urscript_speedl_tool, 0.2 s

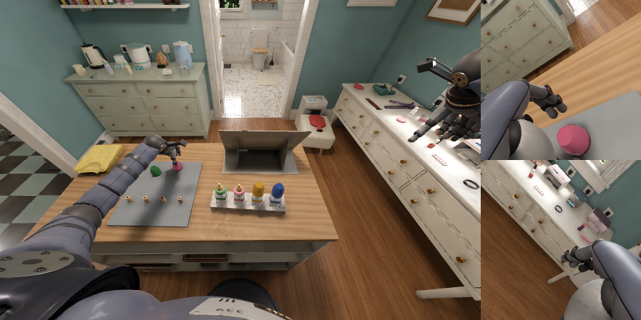R 556 301 370, 0 100 0, 97 0 23, 96, tips 15 -12 123, 21 106 124, 4 106 125, -13 107 122, -28 104 102. L -326 604 557, 1 100 -1, 16 -1 -99, 60, tips 15 -9 125, 24 -84 126, 7 -84 125, -10 -40 66, -21 -39 60. Base. Camera 706, 0 74 67, 100 0 0

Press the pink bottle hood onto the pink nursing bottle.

speedl(in_tool([0.000, 0.000, 0.000, 0.00, 0.00, 0.00]), a=5) # right
rq_move(0) # right
set_thumb([0.000, 0.000, 0.000]) # right
set_index([0.000, 0.000, 0.000]) # right
set_middle([0.000, 0.000, 0.000]) # right
set_ring([0.000, 0.000, 0.000]) # right
set_little([0.000, 0.000, 0.000]) # right
speedl(in_tool([-0.074, -0.053, 0.073, -0.03, -0.02, -0.24]), a=5) # left
rq_move(96) # left
set_thumb([0.000, 0.000, 0.000]) # left
set_index([0.000, 0.000, 0.000]) # left
set_middle([0.000, 0.000, 0.000]) # left
set_ring([0.000, 0.000, 0.000]) # left
set_little([0.000, 0.000, 0.000]) # left
set_base([0.000, 0.000, 0.00])
